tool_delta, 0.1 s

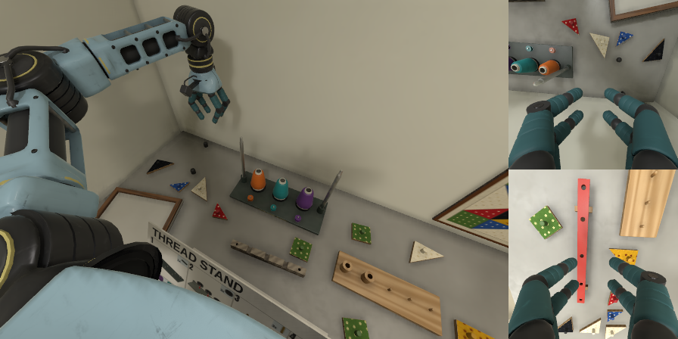R 456 503 -83, -1 100 0, 41 0 91, 43, tips 18 -29 131, 19 30 131, -19 29 132, -19 -30 131. L -130 353 512, 0 100 0, -92 0 38, 29, tips 19 23 131, 19 -22 131, -19 -22 131, -19 22 131. Base. Head 28 50. Camera 629, 0 77 64, 100 0 0

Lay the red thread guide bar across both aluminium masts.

R474477538500499508501t500500500i500500500m500500500r500500500 L500500500500500500501i500499500m500500500r500500500 B500500500 E499500
